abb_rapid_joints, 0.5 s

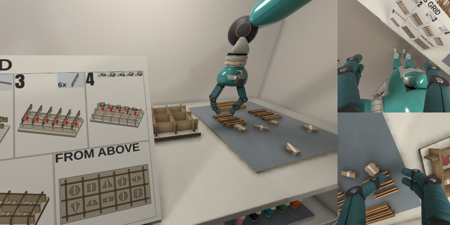R joints 34 116 -52 119 101 -52 -17, 300 -489 91, 0 0 -100, 80 60 0, 34, tips 0 -26 145, 12 25 146, -12 25 146. L joints 120 65 -53 107 -53 115 -8, 338 154 454, 0 0 -100, 0 -100 0, 126, tips 0 75 145, 12 -74 147, -12 -74 147. Torso joints 463. Base. Head -46 25. Camera 171 -66 263, 63 -65 -42, -72 -70 0
T_ROB_R: MoveAbsJ [34.1,116.0,-51.9,118.9,100.6,-52.4,-17.4], vmax, fine, tool0;
T_ROB_R: g_MoveTo 33.8;
T_ROB_R: Set_thumb [0.0,-26.2,145.3];
T_ROB_R: Set_index [11.5,24.6,146.3];
T_ROB_R: Set_middle [-11.5,24.7,146.4];
T_ROB_L: MoveAbsJ [120.2,65.5,-52.7,107.1,-53.3,115.1,-8.3], vmax, fine, tool0;
T_ROB_L: g_MoveTo 126.1;
T_ROB_L: Set_thumb [0.0,75.1,145.4];
T_ROB_L: Set_index [11.5,-74.1,146.5];
T_ROB_L: Set_middle [-11.5,-74.1,146.5];
Set_torso [462.9];
Set_base [0.0,0.0,0.0];
Set_head [-45.7,25.1];

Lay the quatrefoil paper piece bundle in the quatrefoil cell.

T_ROB_R: MoveAbsJ [32.6,122.8,-58.8,119.4,106.1,-44.9,-47.7], vmax, fine, tool0;
T_ROB_R: g_MoveTo 44.8;
T_ROB_R: Set_thumb [0.0,-31.3,145.4];
T_ROB_R: Set_index [11.5,30.6,146.4];
T_ROB_R: Set_middle [-11.5,30.7,146.4];
Set_head [-45.7,25.0];
